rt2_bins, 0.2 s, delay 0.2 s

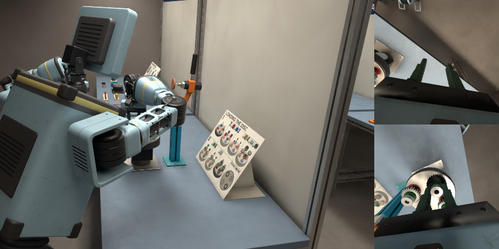R 454 94 213, 0 0 -100, -72 69 0, 29. L 388 424 256, 1 -1 -100, 13 99 -1, 48. Base. Camera -477 -1002 719, 73 61 -32, 65 -75 6

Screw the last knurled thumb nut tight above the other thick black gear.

0 128 128 128 128 128 49 255 128 128 128 128 128 128 143 128 128 128
